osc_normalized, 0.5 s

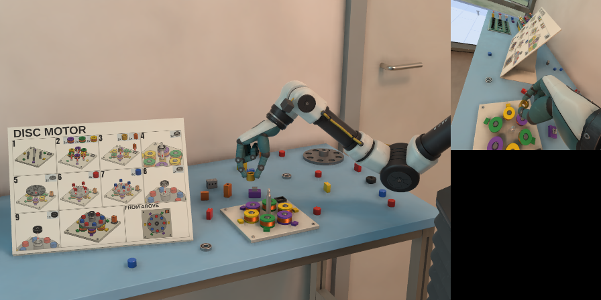R 570 -305 130, 3 31 -95, 100 -8 1, 7, tips 16 32 124, 16 63 125, 7 45 63, -10 43 56, -22 42 51. Base. Camera 551 1280 781, 5 -94 -35, -100 -5 -1

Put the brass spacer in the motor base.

[-0.001, 0.000, 0.001, 0.000, -0.004, 0.000, 1.00, 0.000, 0.000, 0.000, 0.000, 0.000, 0.000, 0.000, 0.000, 0.000, 0.000, 0.000, 0.000, 0.000, 0.000, 0.000, -0.301, -0.050, 0.043]
